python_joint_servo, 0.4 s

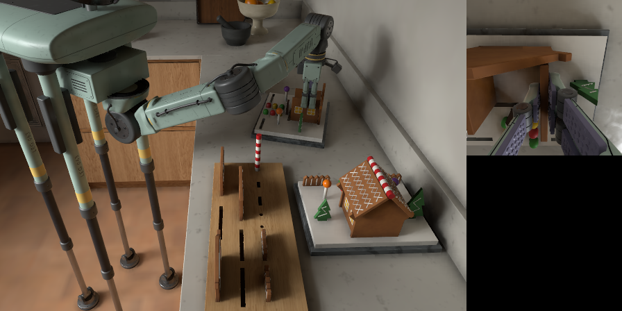R joints -6 114 -85 77 -68 100 69, 611 415 105, 0 0 -100, 29 -96 0, 8. Torso joints 619. Base. Camera 977 -648 682, -43 69 -59, 85 53 0
arm.servo_j([-0.097, 1.985, -1.480, 1.340, -1.185, 1.745, 1.196])
arm.gripper.move(0.008)
torso.move(0.619)
base.move(0.000, 0.000, 0.000)

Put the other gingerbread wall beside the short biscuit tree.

arm.servo_j([-0.091, 1.977, -1.484, 1.358, -1.190, 1.733, 1.203])
